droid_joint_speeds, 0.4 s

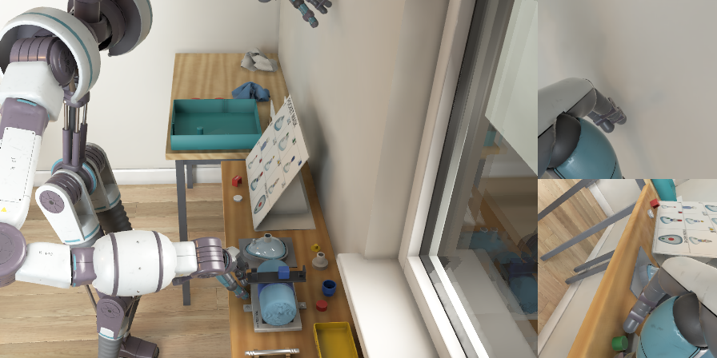R joints 17 59 -32 107 92 -48 -97, 524 -279 20, 46 11 -88, -19 98 3, 14, tips 20 34 153, 23 83 155, 9 54 93. L joints -25 147 53 129 -111 95 6, 624 168 637, 82 -6 -57, -11 -99 -4, 119, tips 21 13 152, 30 -130 154, 6 -130 154. Torso joints 559. Camera 773 -1442 1131, -14 83 -54, 98 19 4

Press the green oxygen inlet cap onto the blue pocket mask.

[0.00, 0.00, 0.00, 0.00, 0.00, 0.00, 0.00, 0.99, -0.001, 0.026, 0.001, 0.004, -0.019, 0.000, 0.000, 0.000, 0.000, 0.00, 0.00, 0.00, 0.00, 0.00, 0.00, 0.00, 0.00, 0.000, 0.000, 0.000, 0.000, 0.000, 0.000, 0.000, 0.000, 0.000, 0.000]
